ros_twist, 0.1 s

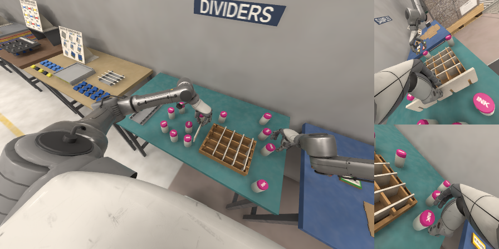R 612 -280 123, 0 0 -100, 97 24 0, 55, tips 13 15 134, 26 86 135, 7 86 135, -11 44 71. L 553 129 164, 0 0 -100, -5 100 0, 1, tips 17 -40 134, 26 -57 136, 7 -58 135, -12 -47 60. Base. Camera 124 29 735, 54 24 -81, 41 -91 0

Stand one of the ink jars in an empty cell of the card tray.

right_twist: {linear: {x: 0.000, y: 0.000, z: 0.000}, angular: {x: 0.00, y: 0.00, z: 0.00}}
right_gripper: {position: 0.056}
right_thumb: {thumb_x: 0.000, thumb_y: 0.000, thumb_z: 0.000}
right_index: {index_x: 0.000, index_y: 0.000, index_z: 0.000}
right_middle: {middle_x: 0.000, middle_y: 0.000, middle_z: 0.000}
right_ring: {ring_x: 0.000, ring_y: 0.000, ring_z: 0.000}
left_twist: {linear: {x: 0.014, y: -0.179, z: -0.063}, angular: {x: -0.05, y: -0.01, z: -0.38}}
left_gripper: {position: 0.000}
left_thumb: {thumb_x: 0.000, thumb_y: 0.000, thumb_z: 0.000}
left_index: {index_x: 0.000, index_y: 0.000, index_z: 0.000}
left_middle: {middle_x: 0.000, middle_y: 0.000, middle_z: 0.000}
left_ring: {ring_x: 0.000, ring_y: 0.000, ring_z: 0.000}
cmd_vel: {linear: {x: 0.000, y: 0.000}, angular: {z: 0.00}}
